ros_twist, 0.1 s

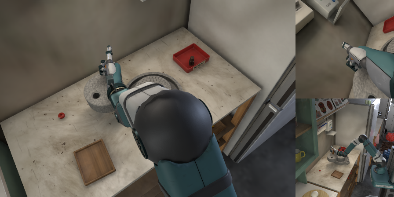R 712 -247 222, 97 23 -1, 22 -95 -24, 0, tips 66 95 80, 22 38 62, 4 42 60. Base. Camera 214 19 789, 39 -40 -83, -76 -64 -5

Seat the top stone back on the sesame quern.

twist: {linear: {x: -0.105, y: -0.172, z: 0.031}, angular: {x: 0.02, y: 0.02, z: -0.30}}
gripper: {position: 0.000}
thumb: {thumb_x: 0.000, thumb_y: 0.000, thumb_z: 0.000}
index: {index_x: 0.000, index_y: 0.000, index_z: 0.000}
middle: {middle_x: 0.000, middle_y: 0.000, middle_z: 0.000}
cmd_vel: {linear: {x: 0.000, y: 0.000}, angular: {z: 0.00}}
